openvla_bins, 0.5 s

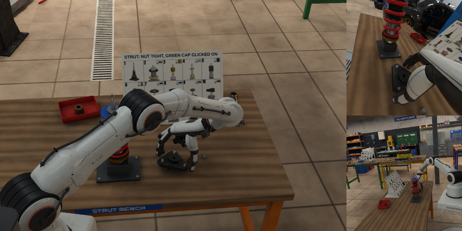R 11 162 1590, -21 86 46, -83 -41 39, 116, tips 21 -2 177, 33 135 178, 9 135 178, -14 57 94, -30 56 85. Base. Camera 1861, 2 -78 -63

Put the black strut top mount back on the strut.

127 132 129 128 128 128 206 128 131 128 128 126 128 128 124 128 128 128 128 128 128 128 128 128 128
